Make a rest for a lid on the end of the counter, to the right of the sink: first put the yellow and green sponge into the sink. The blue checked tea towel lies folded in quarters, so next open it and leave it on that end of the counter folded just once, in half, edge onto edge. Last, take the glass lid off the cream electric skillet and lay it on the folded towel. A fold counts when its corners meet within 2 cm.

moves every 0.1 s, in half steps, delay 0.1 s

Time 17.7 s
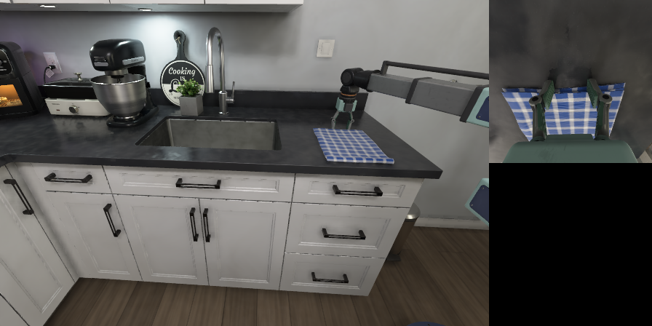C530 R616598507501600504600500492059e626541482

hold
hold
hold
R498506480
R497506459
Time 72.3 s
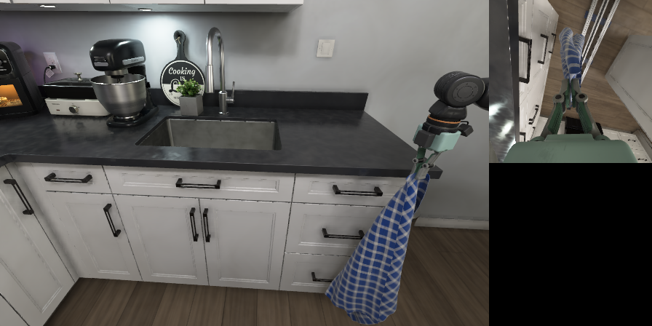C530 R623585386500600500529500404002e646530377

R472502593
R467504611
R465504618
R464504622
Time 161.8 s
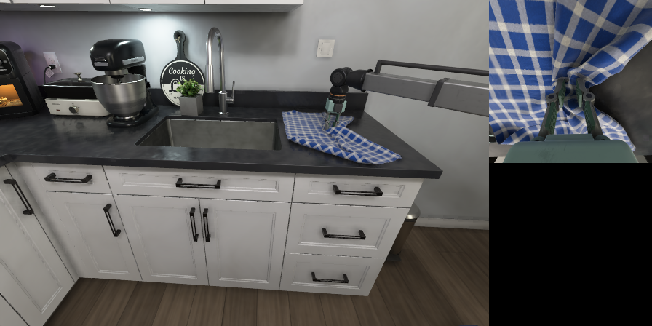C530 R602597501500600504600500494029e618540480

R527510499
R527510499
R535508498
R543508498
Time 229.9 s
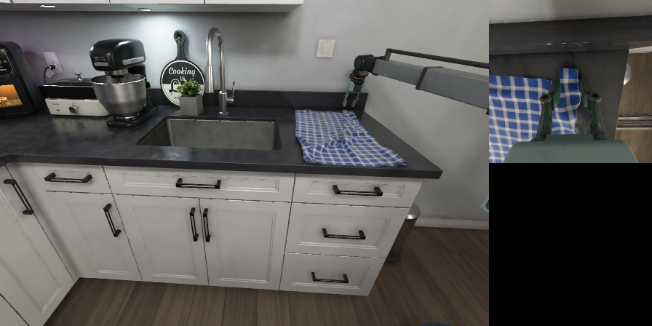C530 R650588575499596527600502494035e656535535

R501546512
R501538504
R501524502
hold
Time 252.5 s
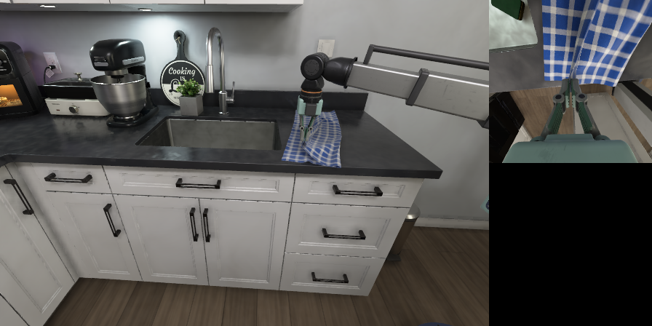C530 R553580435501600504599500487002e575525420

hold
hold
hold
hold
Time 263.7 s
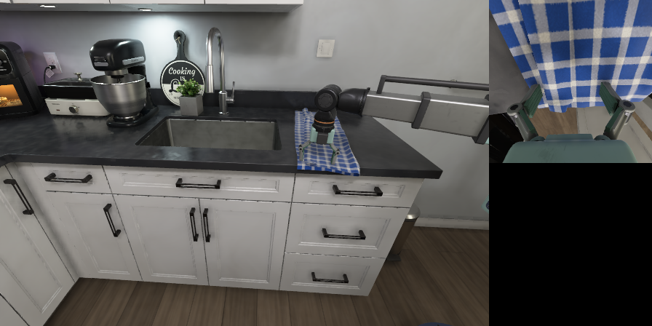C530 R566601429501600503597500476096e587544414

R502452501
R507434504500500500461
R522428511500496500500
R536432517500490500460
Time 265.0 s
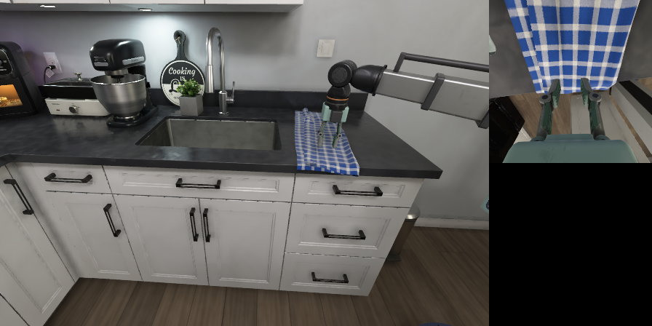C530 R574584433500600503598500483036e595530417

R491544521
R490552524501504504500
R491550519
R495544512
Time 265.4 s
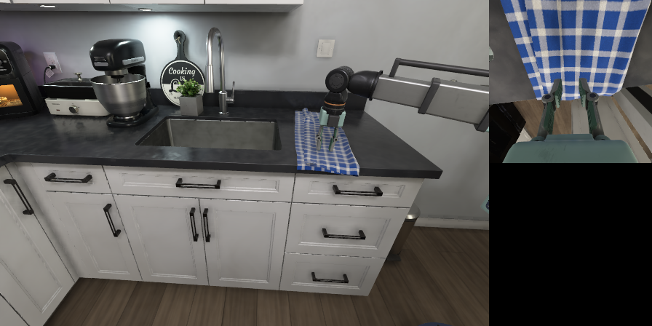C530 R573589436499600504598501481030e594534419

R498538507
R501532502
R500524500
R500512500500500500513
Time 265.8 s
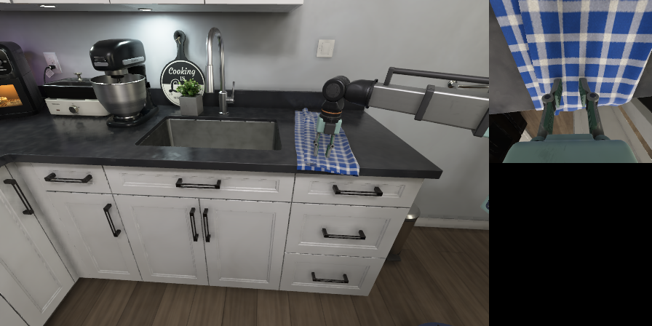C530 R573596437499600504598502481030e594540420

R494506502
R486508502499500498526
R482508503
R480506504499500498513
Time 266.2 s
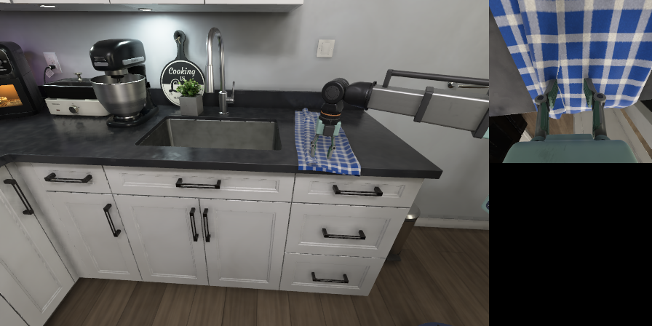C530 R572597437499600504598502481056e593541421

R478508504
R478508504500500500516
R480510504
R479512506500500500516
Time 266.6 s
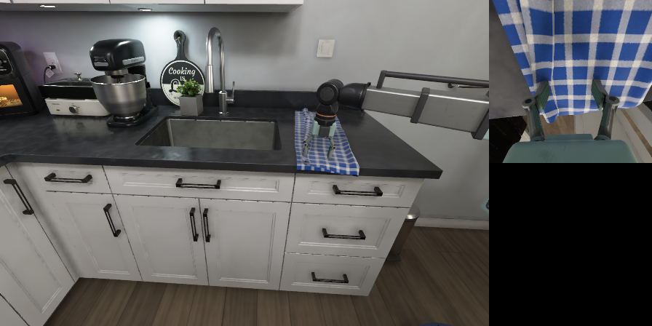C530 R569598438499600504598501481080e589542421

R481514505
R481514505
hold
R492506502
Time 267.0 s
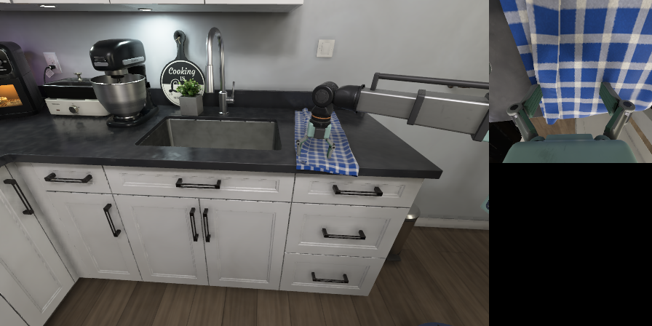C530 R566600439500600504598501481096e586544422

hold
hold
hold
R498488501
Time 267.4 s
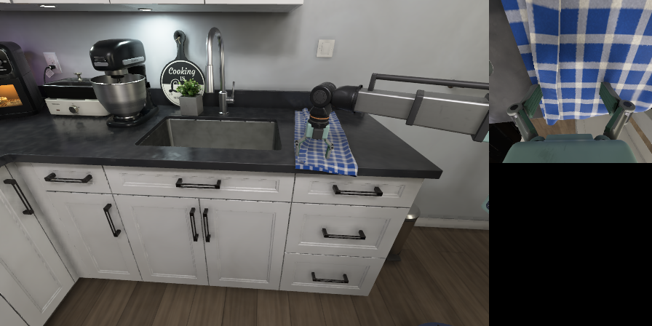C530 R565601439500600503598501481096e585544423

R497474497500500500490
R486458487500500500490
R475452472500500500470
R458458456
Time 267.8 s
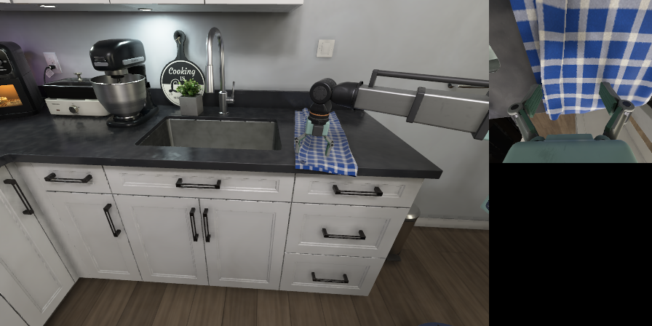C530 R564597438500600503598501481089e585541422

R449468444500500500476
R449478446499500498500
R458484456
R473492472
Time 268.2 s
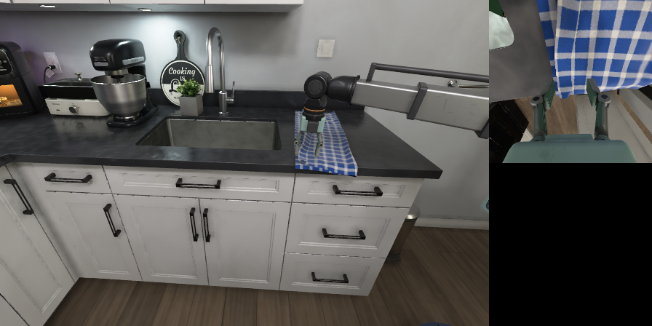C530 R556591430500600504598500481056e578536416

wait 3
R500500500
hold
R501504498500498500486
R502514493
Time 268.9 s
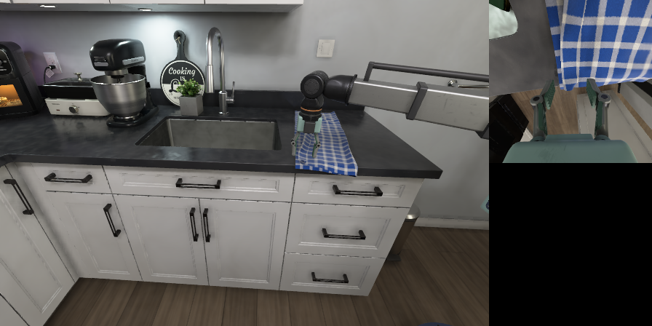C530 R554591427501600503598500481056e575535413

R504526491500496500500
R502532493
R501528496
R499518498
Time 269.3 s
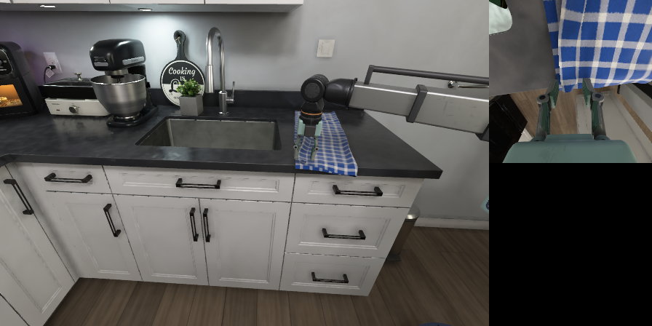C530 R554594426501600503598500482042e575538412

R498508501500500500489
R494502502
R490500503500500500489
R486500502
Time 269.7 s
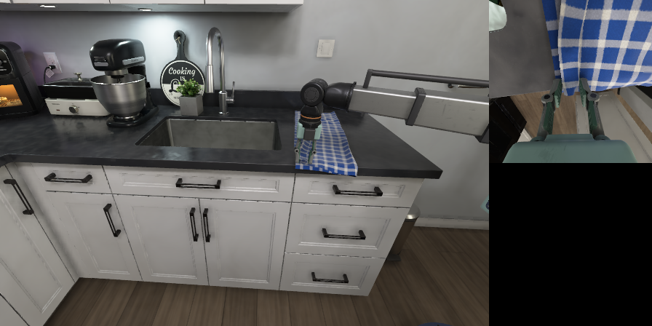C530 R554596426501600503598500482031e575540412

R486500502500500500490
R486500502
R486500502500500500494
R486500502500500500494
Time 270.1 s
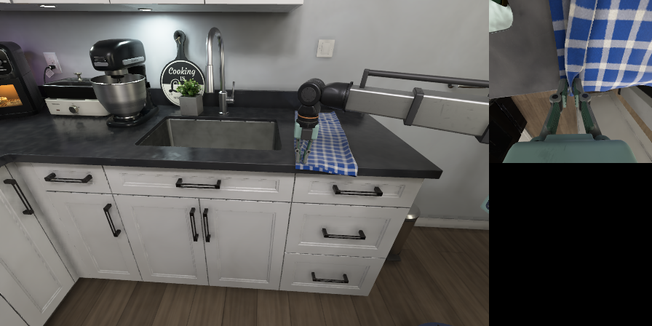C530 R552596426501600503598500482011e573540412

R488502501
hold
hold
R498500501
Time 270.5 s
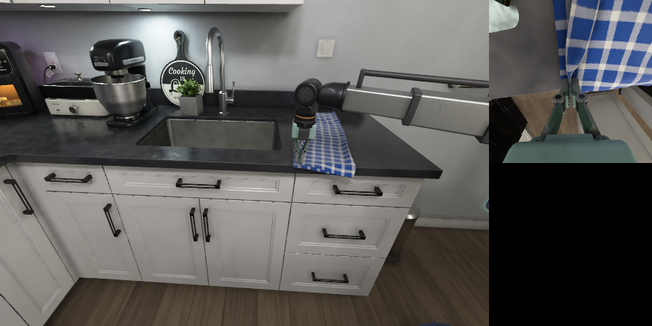C530 R550596427501600503598500482002e571540413

R498494501
R501486502
R505472503
R509458502
R509452502
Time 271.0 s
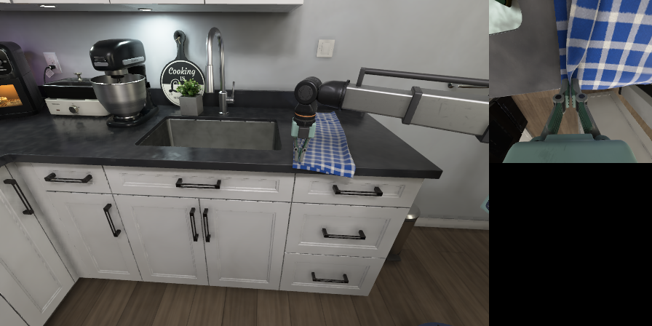C530 R550594427501600503598500482002e571538413

R507454502
R505466503
hold
hold
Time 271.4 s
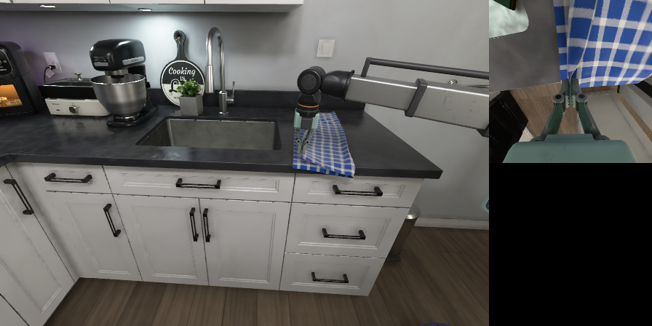C530 R551587427501600503598500482002e572532413

hold
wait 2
R511488503
R524474506
R546454510
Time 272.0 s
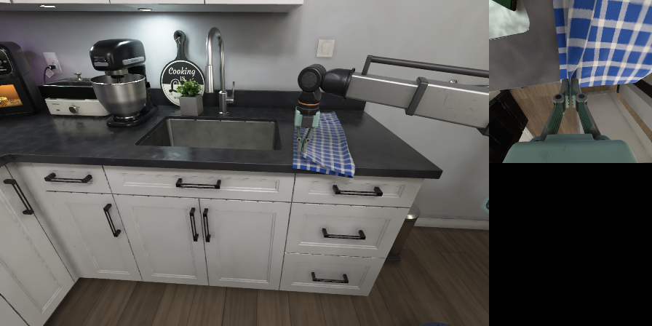C530 R551586427501600503598500482002e573531413

R562438514
R576428518
R584422518
R593426520
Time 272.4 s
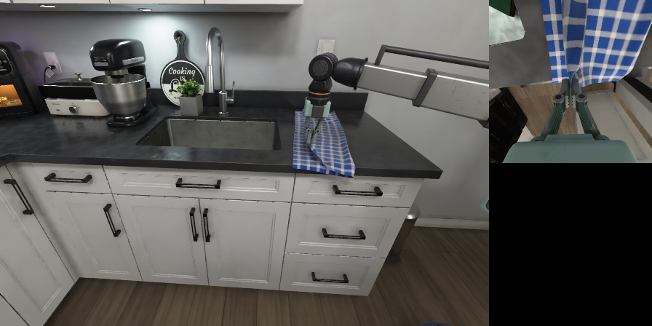C530 R560577429500600503598500482002e581524415

R597430518
R601438519
R607448518
R611462517
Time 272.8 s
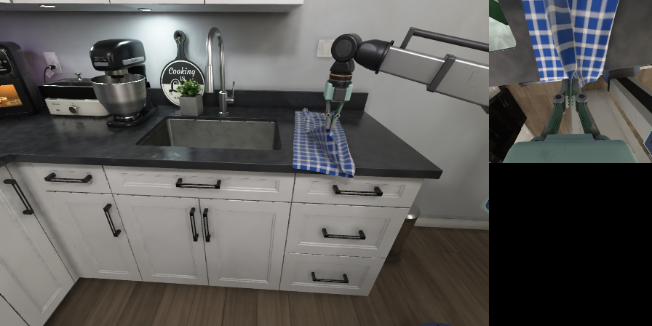C530 R575565432500600503598500483002e595514417

R615478511
R614496507
R610512500
R605528495
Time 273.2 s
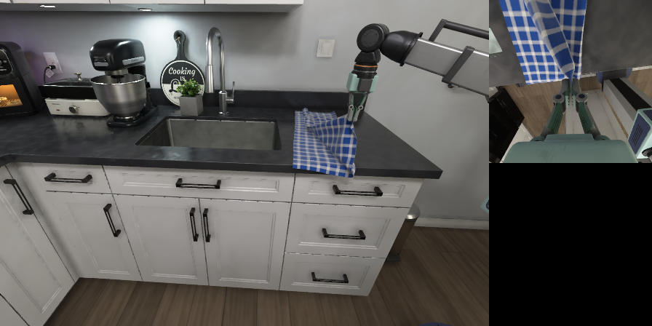C530 R593560435500600503598500483002e612510417

R598536493
R583536491
R560528493
R520512496
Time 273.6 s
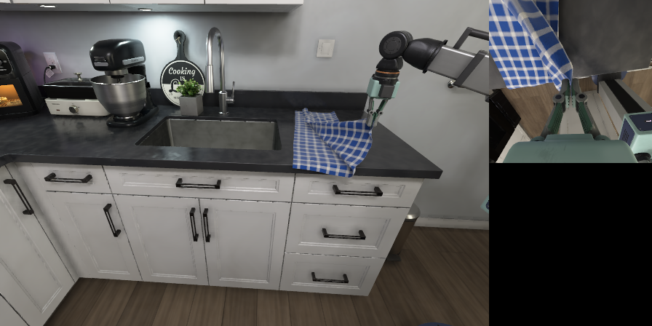C530 R610565434500600503598500482002e627515415

R481498499
R440486500
R411480500
R394482499
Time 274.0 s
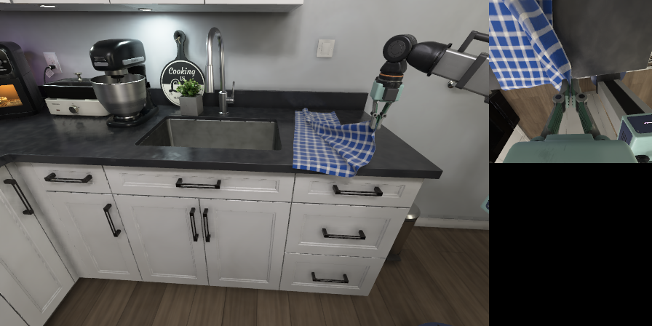C530 R610566433501600503598500483002e627516415

R386490495
R385504491
R386518486
R391530481
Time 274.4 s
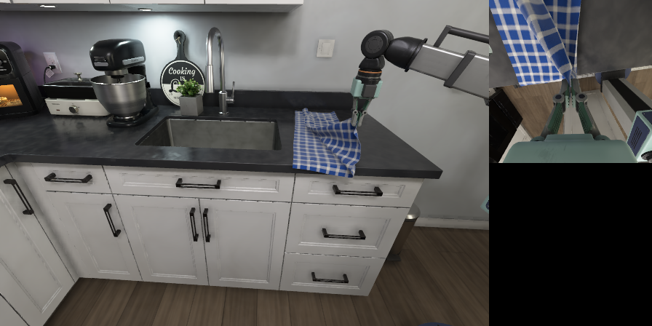C530 R592564433501600503598500483002e611513416

R398540477
R408550474
R412554475
R420560475
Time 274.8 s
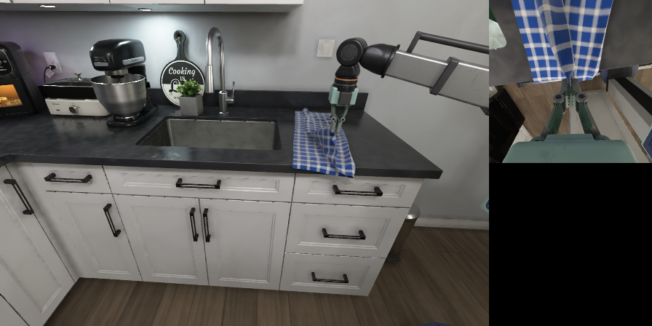C530 R575570430501600503598500482002e595518414

R425562476
R433562475
R442560477
R453554480
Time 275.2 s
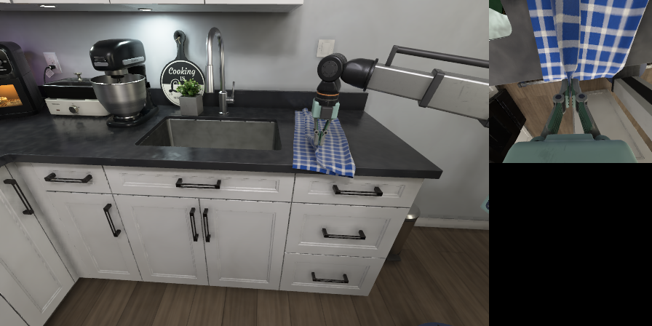C530 R563580426501600503598500482002e583526411

R462546484
R476532488
hold
hold
